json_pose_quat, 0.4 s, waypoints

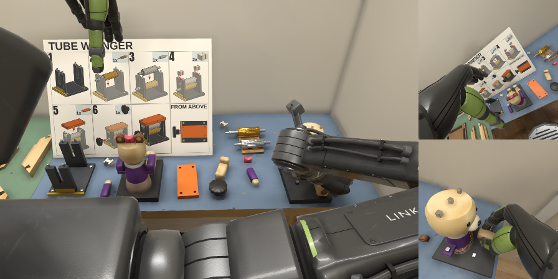R 367 -475 44, 43 -4 -90, -5 -100 2, 15, tips 16 32 124, 24 61 125, 7 62 125, -10 43 56, -22 42 51. L 355 -63 361, 0 0 -100, -100 0 0, 96, tips 15 12 123, 21 -106 124, 4 -106 125, -13 -107 122, -28 -104 102. Camera -109 -205 546, 78 -3 -62, -4 -100 0
{"right": {"position": [0.367, -0.475, 0.044], "rotation": [0.013, 0.975, -0.021, 0.220], "gripper": 0.015, "thumb": [0.016, 0.032, 0.124], "index": [0.024, 0.061, 0.125], "middle": [0.007, 0.062, 0.125], "ring": [-0.010, 0.043, 0.056], "little": [-0.022, 0.042, 0.051]}, "left": {"position": [0.355, -0.063, 0.361], "rotation": [0.001, -0.707, 0.707, 0.001], "gripper": 0.096, "thumb": [0.015, 0.012, 0.123], "index": [0.021, -0.106, 0.124], "middle": [0.004, -0.106, 0.125], "ring": [-0.013, -0.107, 0.122], "little": [-0.028, -0.104, 0.102]}}

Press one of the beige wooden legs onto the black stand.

{"right": {"position": [0.366, -0.475, 0.040], "gripper": 0.000, "thumb": [0.017, 0.061, 0.112], "index": [0.022, 0.050, 0.121], "middle": [0.005, 0.045, 0.115], "ring": [-0.010, 0.043, 0.055]}, "left": {"position": [0.354, -0.063, 0.361]}}
